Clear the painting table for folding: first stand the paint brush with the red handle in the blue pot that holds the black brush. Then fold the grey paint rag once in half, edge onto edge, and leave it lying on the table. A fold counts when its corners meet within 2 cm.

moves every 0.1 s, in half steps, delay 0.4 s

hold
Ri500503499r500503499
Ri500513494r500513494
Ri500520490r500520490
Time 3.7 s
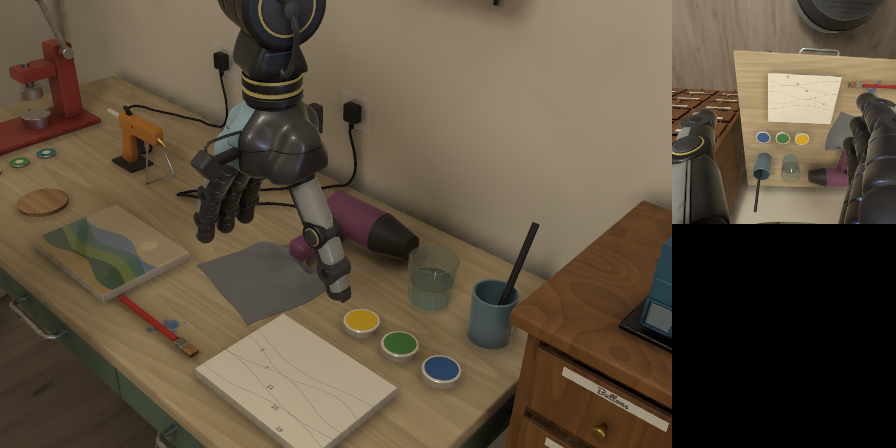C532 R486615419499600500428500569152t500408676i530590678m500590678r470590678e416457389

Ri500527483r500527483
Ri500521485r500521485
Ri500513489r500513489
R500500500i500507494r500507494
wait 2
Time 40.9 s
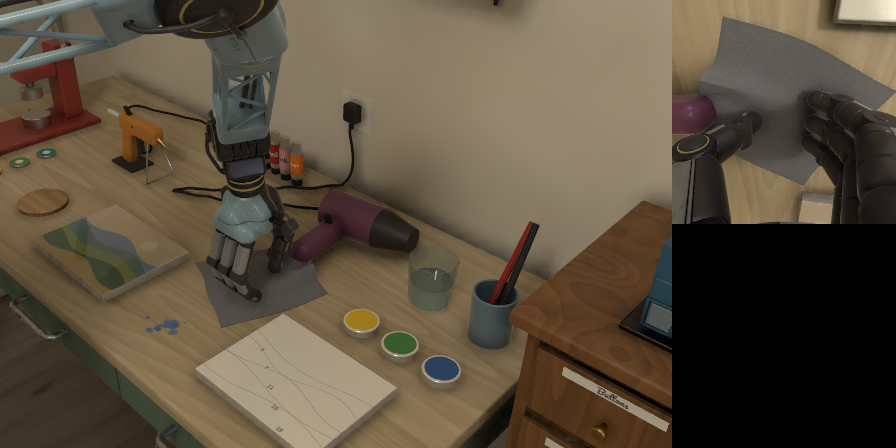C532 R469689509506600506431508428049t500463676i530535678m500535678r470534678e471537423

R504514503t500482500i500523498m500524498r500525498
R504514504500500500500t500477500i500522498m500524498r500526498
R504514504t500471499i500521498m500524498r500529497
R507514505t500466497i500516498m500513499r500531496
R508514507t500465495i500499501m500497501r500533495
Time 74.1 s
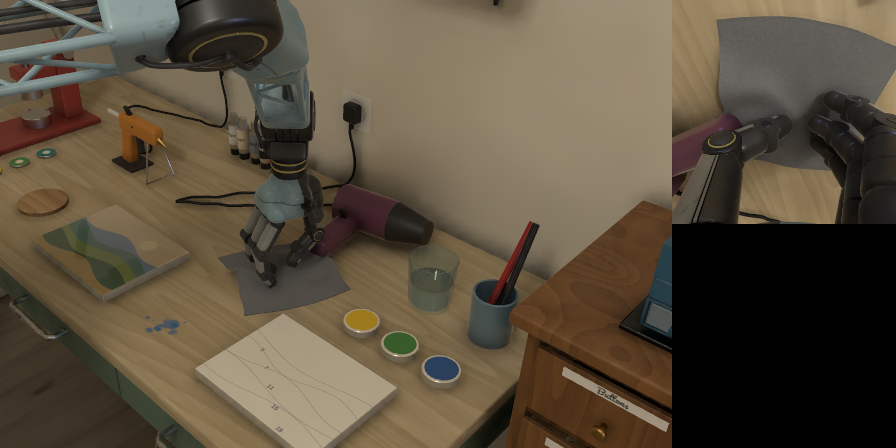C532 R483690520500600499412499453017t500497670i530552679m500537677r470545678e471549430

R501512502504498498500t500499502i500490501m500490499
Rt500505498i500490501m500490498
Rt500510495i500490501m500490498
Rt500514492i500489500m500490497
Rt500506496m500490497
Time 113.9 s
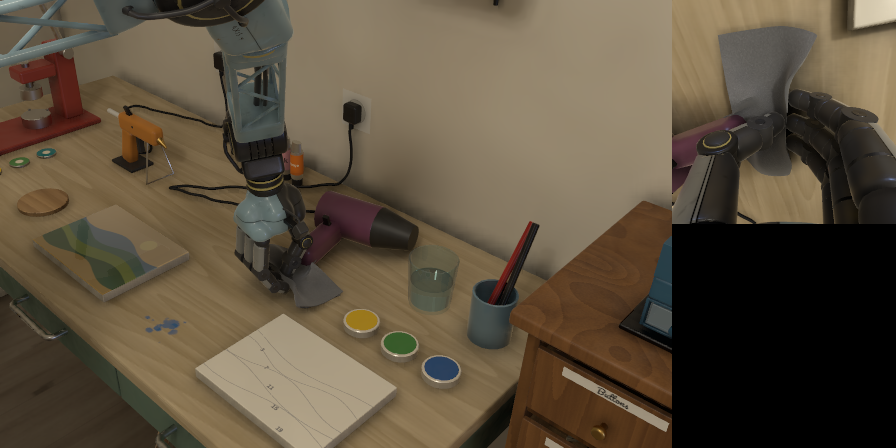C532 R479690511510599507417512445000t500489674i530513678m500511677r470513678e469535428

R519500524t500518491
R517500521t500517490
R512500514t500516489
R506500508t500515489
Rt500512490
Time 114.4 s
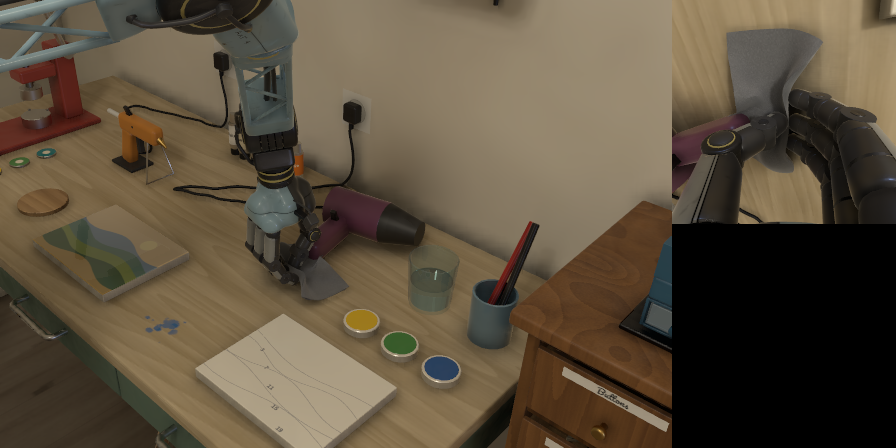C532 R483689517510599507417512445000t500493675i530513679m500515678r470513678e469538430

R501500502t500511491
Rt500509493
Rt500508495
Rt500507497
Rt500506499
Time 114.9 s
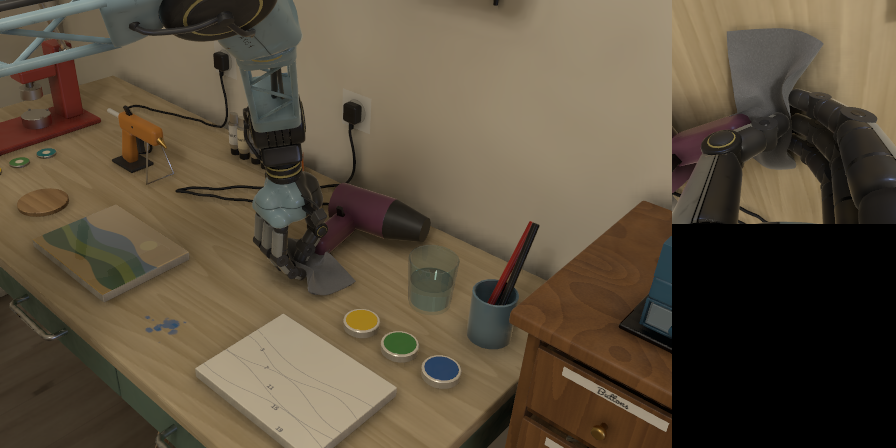C532 R486689520510599507417512445000t500494672i530513679m500516678r470513678e469540431

Rt500506501
hold
Rt500504501
Rt500501500
Rt500500499
hold
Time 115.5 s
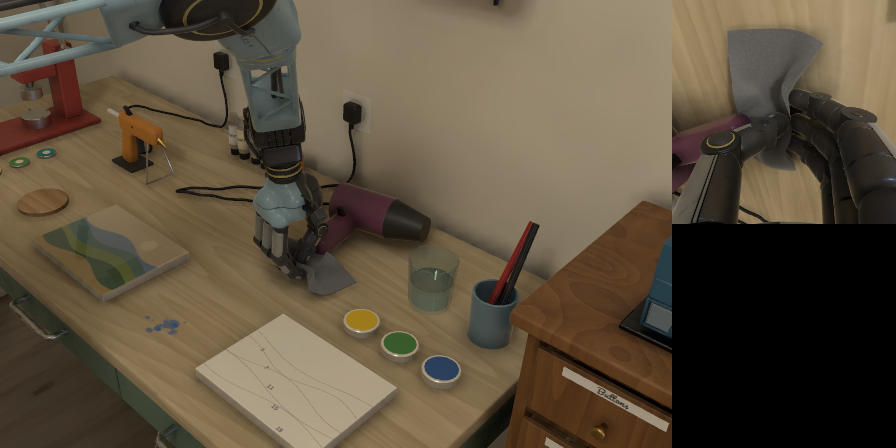C532 R486689520510599507417512445000t500494673i530513679m500516678r470513678e469540431

Rt500501498
Rt500502497
Rt500504496
Rt500505496
Rt500507496
Rt500510497
Rt500512498
Rt500512498
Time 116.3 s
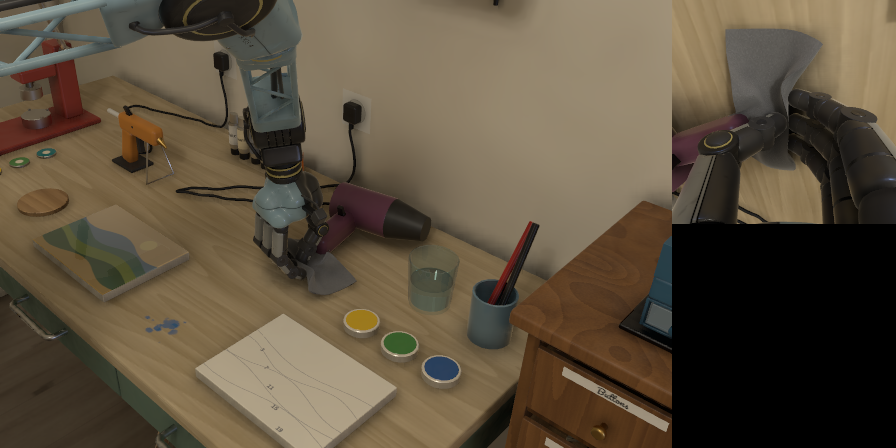C532 R486689520510599507417512445000t500491673i530513679m500513678r470513678e469540431

Rt500505499
Rt500502499
R503494501t500501499
R505484502t500501499
R511472504500502500500
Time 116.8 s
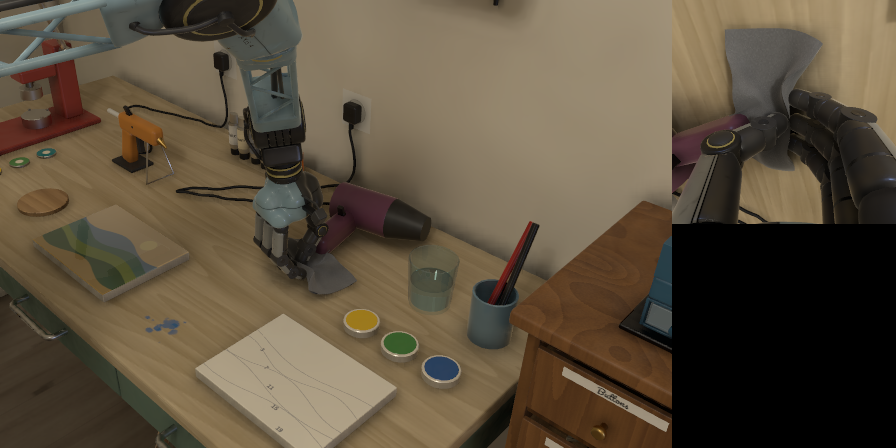C532 R486689520510599507417512445000t500493674i530513679m500515678r470513678e469540431

R515466504500504500500
R521464505500508500500
R526462507500514500500
R528458511500518500500
R528456511499518498500
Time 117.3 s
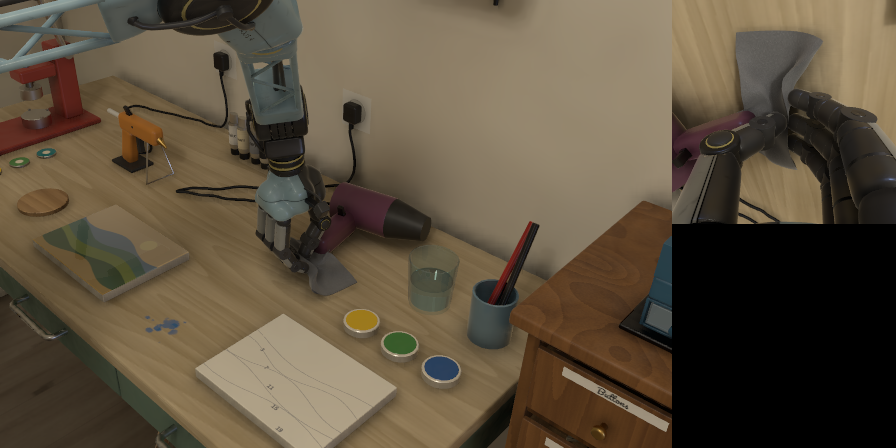C532 R487685521510599507417512446000t500491674i530513679m500513678r470513678e469539431

R528456511499520498500
R527456509501522497500
R524456508502524499500
R522454509502524499500
R514462506500520500500r500498499
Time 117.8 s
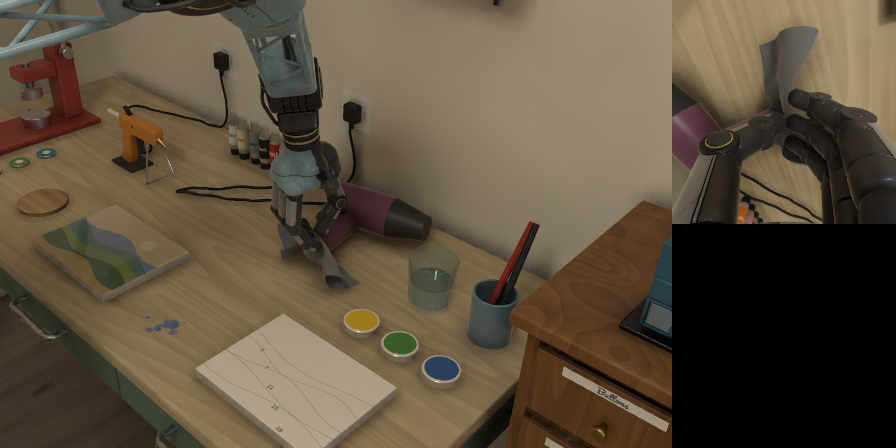C532 R494675523512599505410513458000t500490675i530513679m500512677r470513679e468534430

R506474504499514498500
R498488501500510500500
R495500498500508500500
R492512497
R489522496
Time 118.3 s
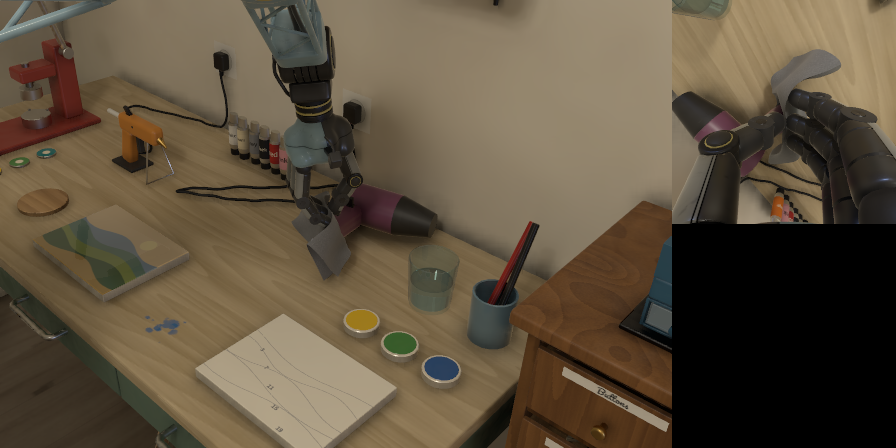C532 R500664525513599503404513476000t500489675i530513679m500512677r470514679e466528431

R485530496
R480534496
R476534496
R470532495e502510504
R464528491
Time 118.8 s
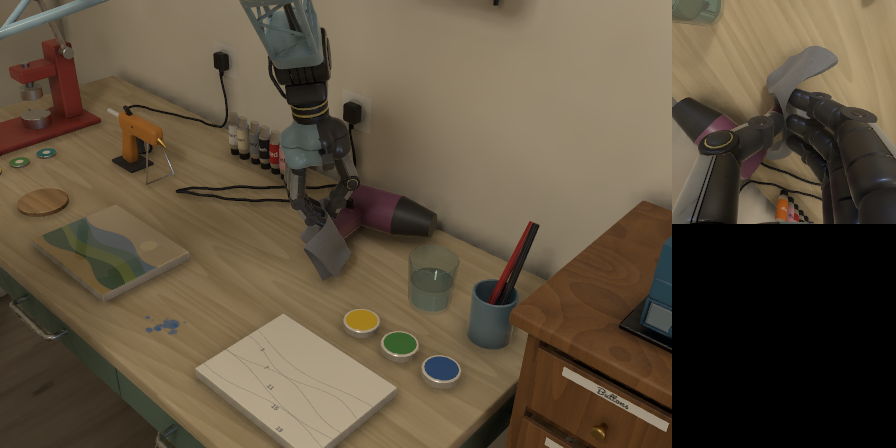C532 R498667524513599503403514480000t500489675i530513679m500512677r470514678e466527432

R459524489
R454518489
R451516491
R453516490499500503500
R453518490498500505500
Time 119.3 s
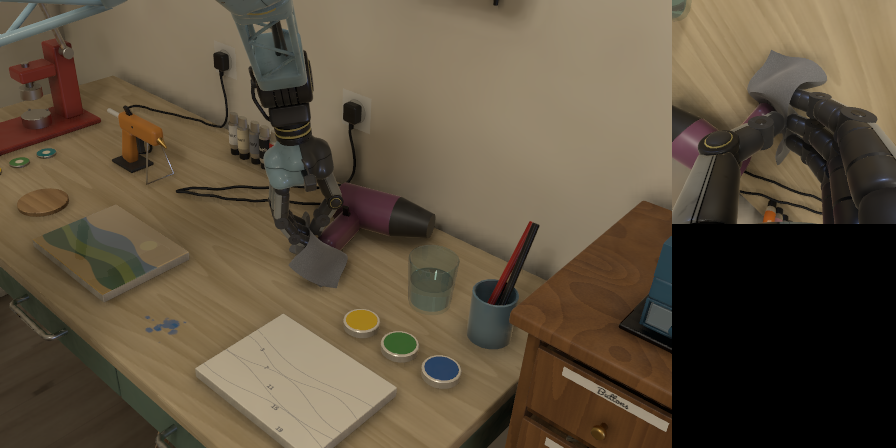C532 R490675523513599503403514480000t500489675i530513679m500512677r470513678e466530434

R455520491499500507500
R455522491498500510500
R457522490498500510500
R460524491498500510500
R462524492498500510500
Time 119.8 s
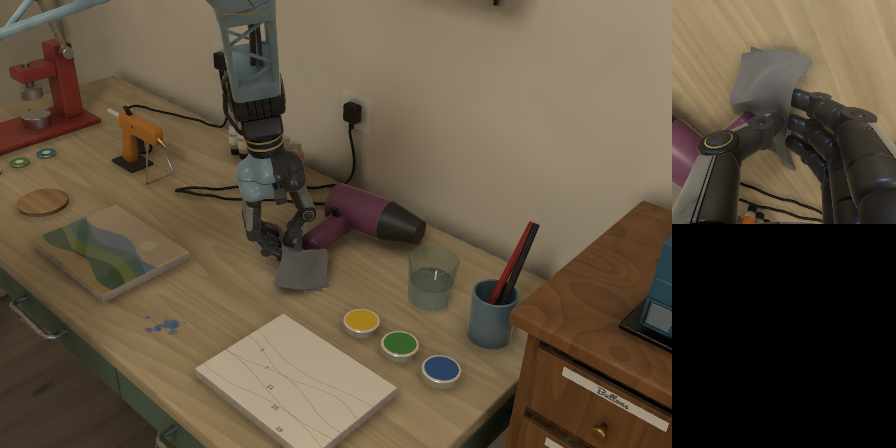C532 R479679521512599502403512480000t500489675i530513679m500512677r470513678e465528436

R467524492498500510500
R472520494497500508500
R478516496498500505500
R488508499500500504500
R495504498499500503500
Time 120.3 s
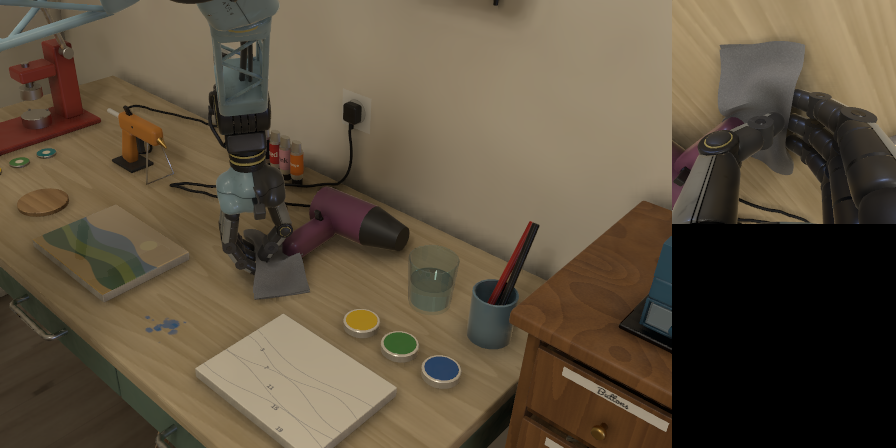C532 R468685519504600501402504480000t500489675i530513679m500512677r470513678e466532437

hold
hold
hold
R500500500
Rt500496501m500502501
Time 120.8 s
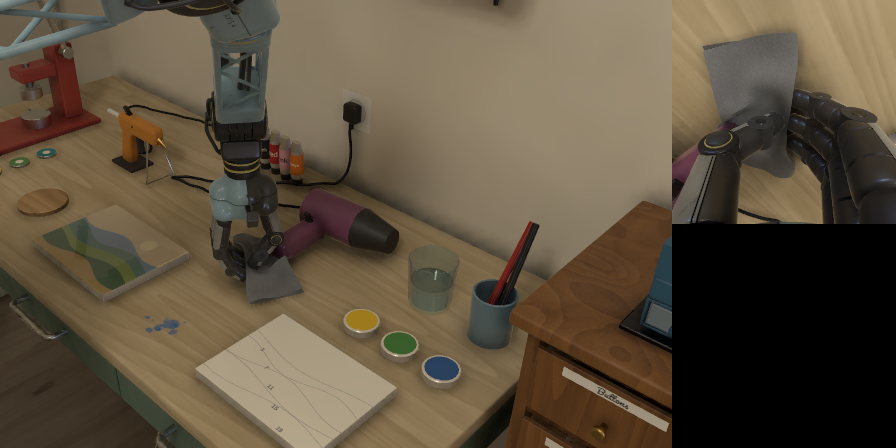C532 R464689518500600500402500480000t500489675i530513679m500512677r470513678e467536436

R487502497t500491501i500504499m500506501r500504500
R475502495t500486501i500507500m500511501r500507500
R468502494t500483500i500510500m500512501r500510500
R470498493i500511500m500511500r500511500
R474478493t500490500i500512500m500510500r500512500
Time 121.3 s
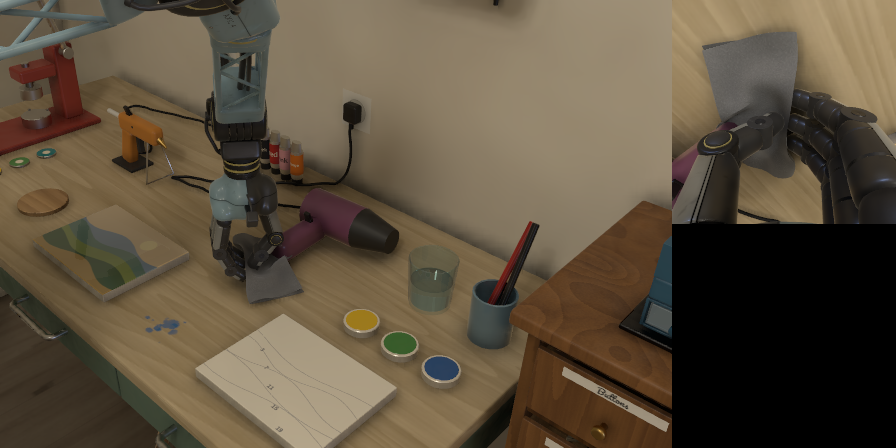C532 R464689518500600500402500480002t500487675i530513678m500512677r470513678e467536437

R479452497t500492500i500512500m500510500r500512500
R484430508499504498500t500491500i500512500m500511500r500512500
R488422521498512496500t500489500i500512500m500511500r500511500e480444501
R491424545496522493500t500490500i500510500m500510500r500510500e471450526
R488434562495530489500m500506500r500506500e462460553
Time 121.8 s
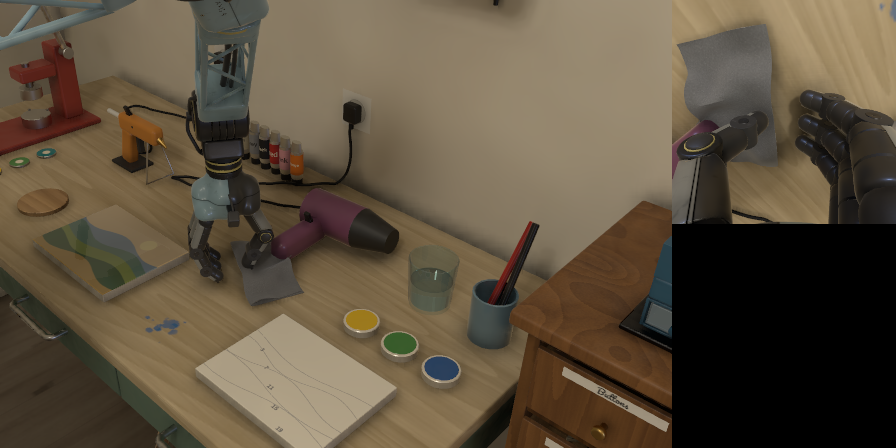C532 R456686516500600500402500480037t500468676i530528678m500529678r470528678e465532438

R485452577494534487500
R480470584493536486500
R477486588493538486500
R473496589494536487500
R472500590494536487500
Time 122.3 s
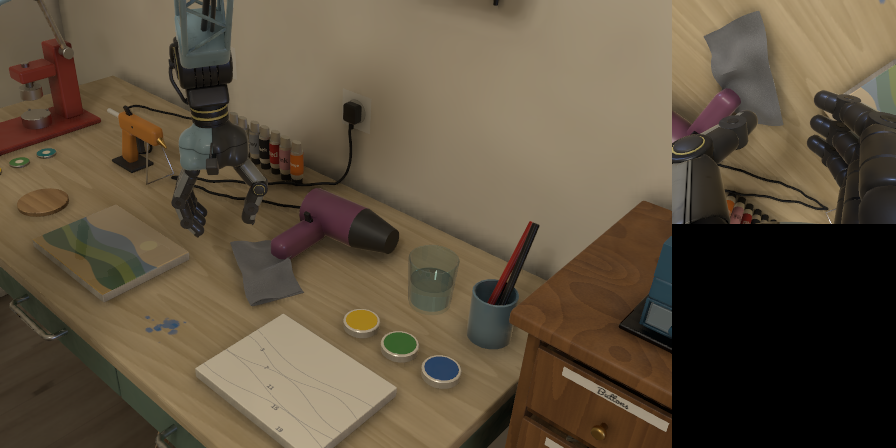C532 R453668526506600497400506497063t500456676i530542678m500542678r470542678e459519442

R473500589495536485500
R472500590495536485500
R472500592495536485500
R473502589494536487500
R472502588496534487500
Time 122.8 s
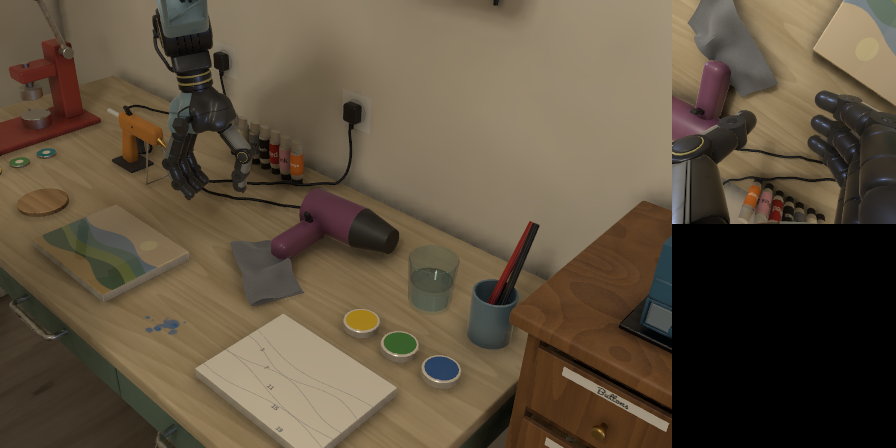C532 R447665549514598487406518530064t500455676i530543678m500543678r470543678e446521466

R475502575496528488500
R482500558497522490500
R491500531497514495500
hold
R500500500
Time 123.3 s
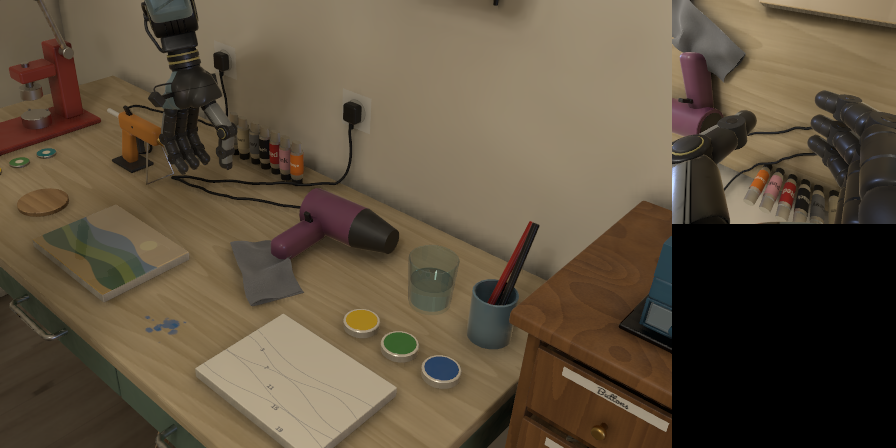C532 R441666569519595477421529554064t500455676i530543678m500543678r470543678e429533489

R500500500502498499500
R500500500
hold
hold
R500500500
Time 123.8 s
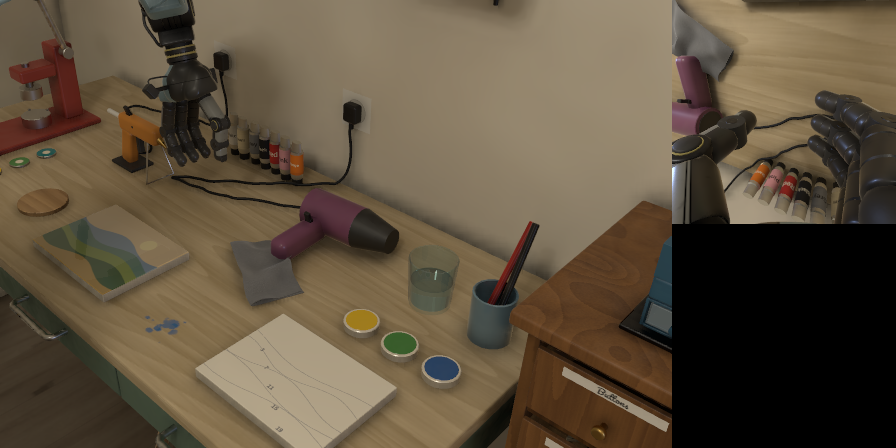C532 R439666577521594473429534562064t500455676i530543678m500543678r470543678e422540496

R504500491501494502500t500503500i500497500m500497500r500497500
R513500469502482504500t500507500i500493500m500493500r500493500
R525498443503468505500t500510500i500490500m500490500r500490500
R533498419504454509500t500512500i500489500m500489500r500489500
R537498405506444513500t500512500i500489500m500488500r500489500e579436404
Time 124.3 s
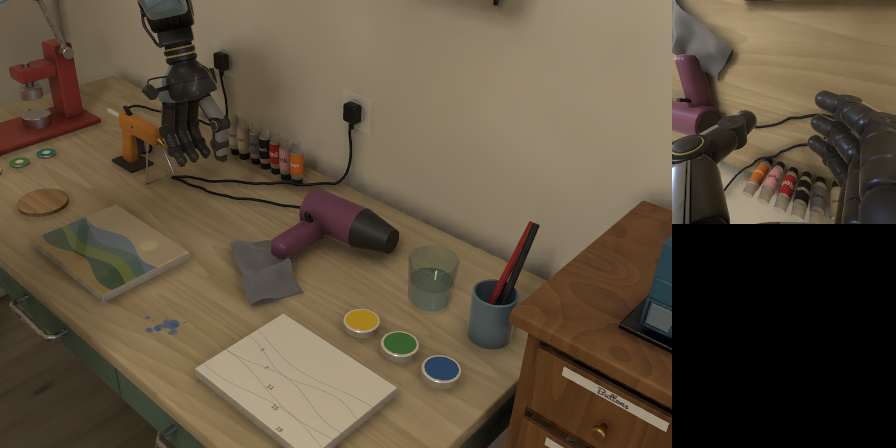C532 R438666577521594473428533561064t500455676i530543678m500543678r470543678e423540496

R542498396507442514500t500504499i500498499m500498499r500498499
R544504395504442513500t500511497i500494499m500494499r500494499
R544512395504444513500t500503500i500497500m500497500r500498500
R545524394504446513500t500504499i500498500m500498500r500499500
R549530393506450513500t500511497i500494499m500494499r500494499
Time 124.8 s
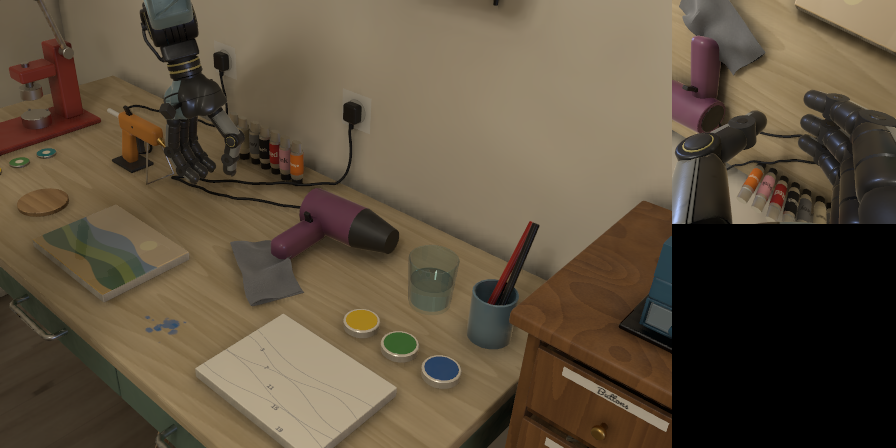C532 R446666560522596485409526532036t500469676i530529678m500528678r470529678e435527482

R545536397505454511500t500499501i500499500m500499500r500498500
R538540407504462509500t500503500i500498500m500497500r500498500
R529544425501474506500t500494502i500501501m500502501r500501501
R520540450t500496501
R510528475
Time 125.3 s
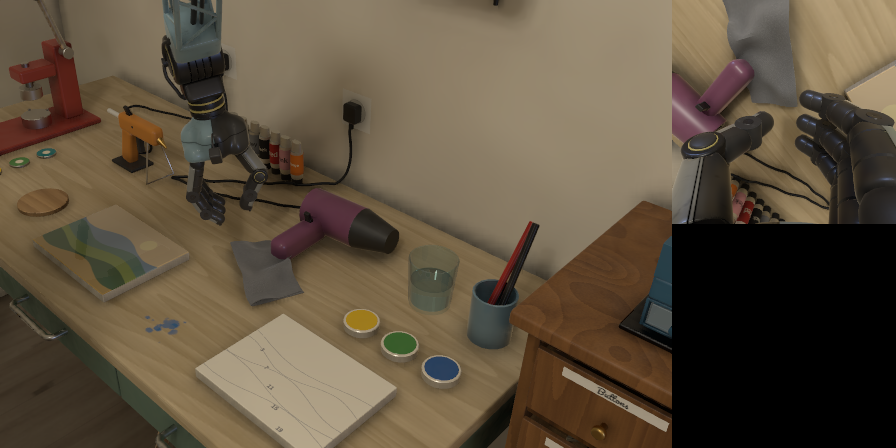C532 R457671532515599500402515485022t500478674i530524677m500524677r470524677e453519454

R502514490500500500500m500501500
hold
hold
hold
R498522501
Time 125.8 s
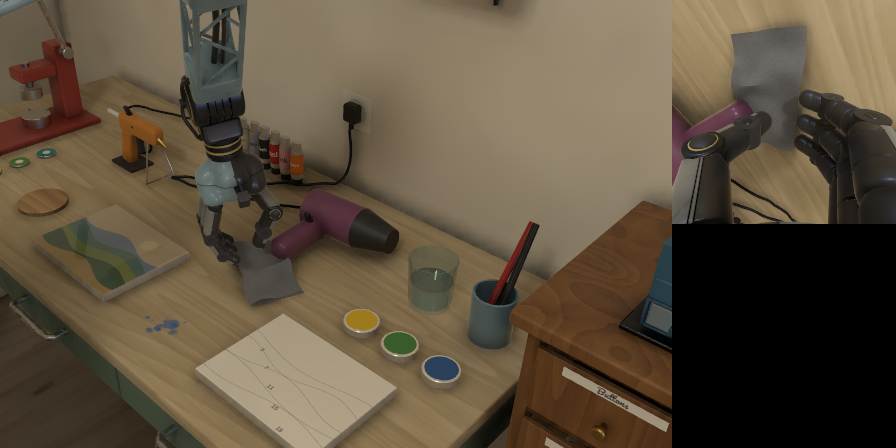C532 R463680519512599503405512470028t500474676i530525678m500525678r470525678e461522441

R497544499
R497550499
R498536501
R500522500
R499516498e504514500
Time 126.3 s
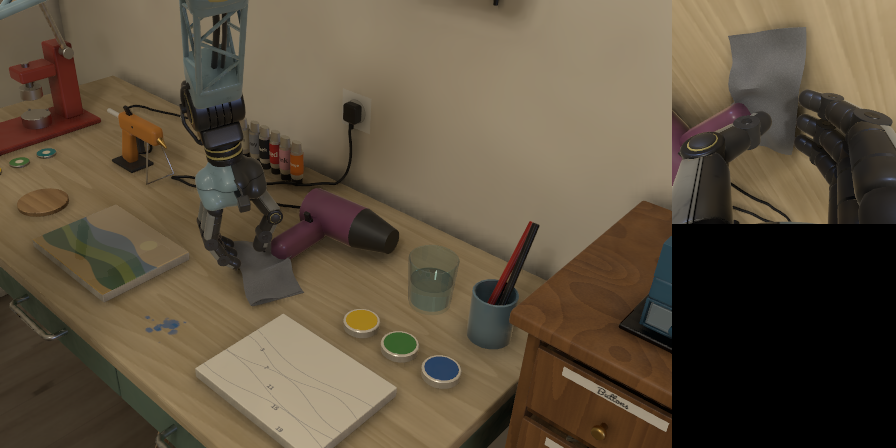C532 R463683518512599503405512470028t500473676i530525678m500525678r470525678e461523441

Re504510496
Ri500501500
R502508499r500502500
Rr500502501
Rt500502500i500500501m500500501r500500501
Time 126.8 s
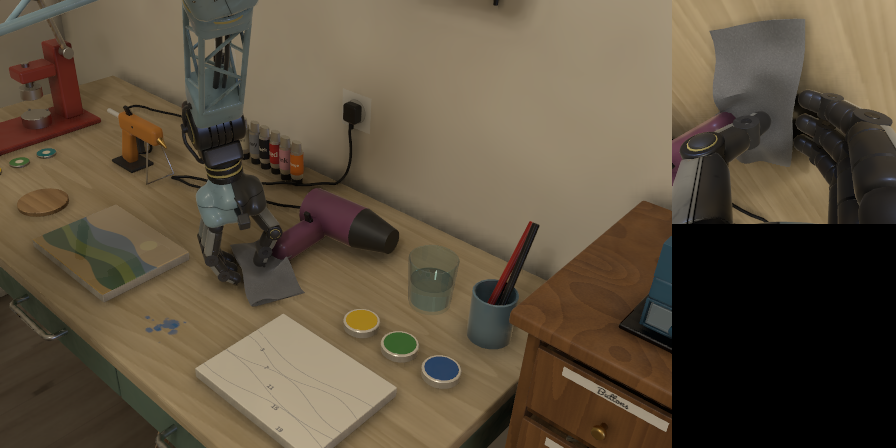C532 R462690518511599503405512470028t500473676i530524678m500524678r470524678e462529444

R505508502t500505500i500496501m500496501r500496501
R510506502t500508500i500492501m500492501r500493501
R513508503t500505500i500495500m500495500r500496500
R511506504t500505500i500495500m500495500r500495500
R508506503t500505500i500496500m500496500r500496500
R508504503t500501500i500499500m500499500r500501500
Rt500509497i500496499m500496499r500496499
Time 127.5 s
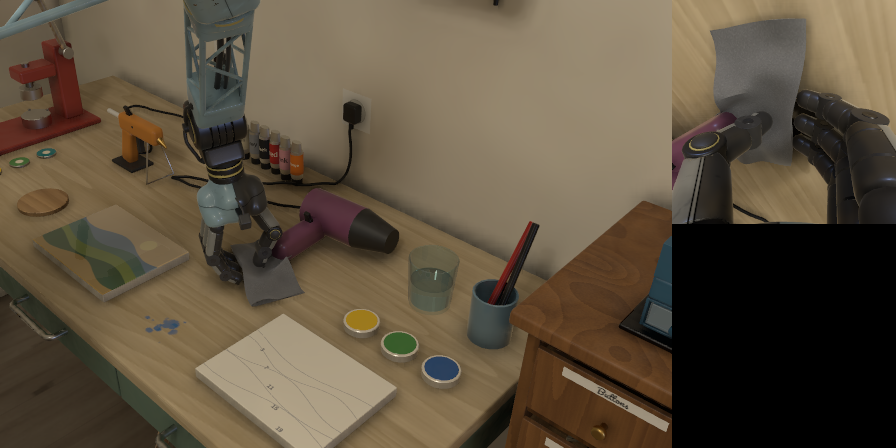C532 R463690518511599503405512470022t500476676i530521678m500521678r470521678e462530443

Rt500517493i500492497m500491497r500492497
R503504501t500518492i500491497m500490497r500490497
Rt500510496i500494498m500494498r500494498
Rt500503499i500499500m500496499r500500501
Rt500501500i500501501
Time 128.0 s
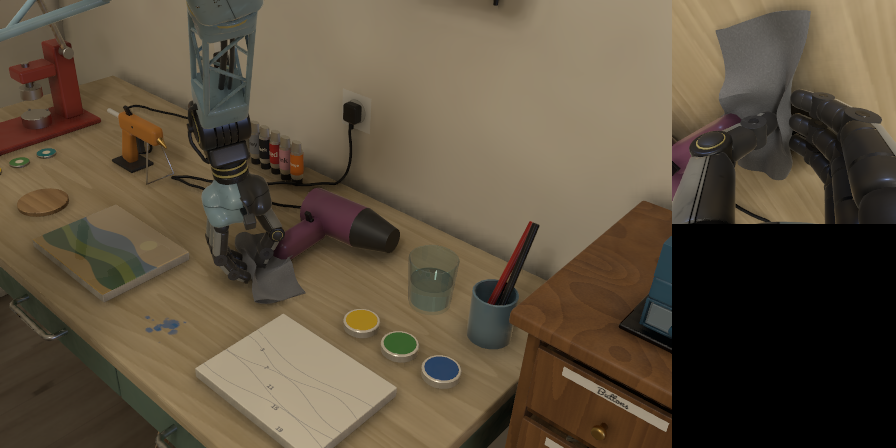C532 R464690519511599503405512470012t500481676i530516678m500516678r470517678e463531443

Rt500504500i500505503m500487495r500504503
Rm500487494
hold
Ri500503501r500503502
Ri500504501r500505502
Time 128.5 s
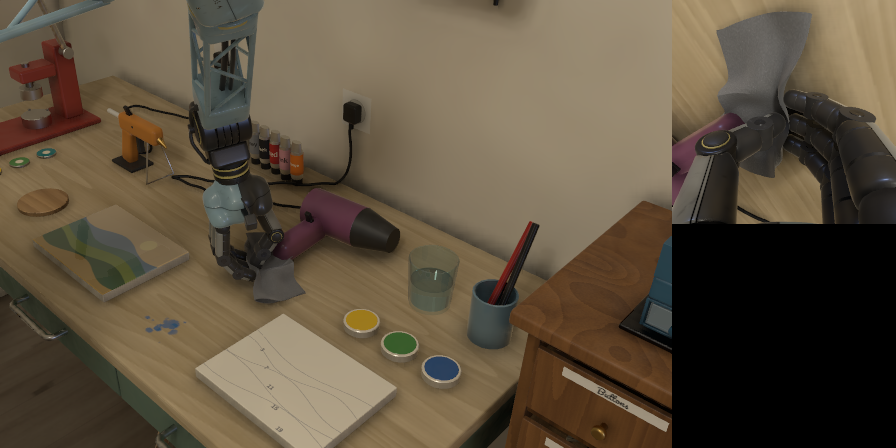C532 R465690519512599503405512470000t500490673i530508675m500513677r470509676e463531443

Ri500505502r500506503
Ri500506502r500507503
Rr500508503
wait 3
R503502501
R508500503
R520498504
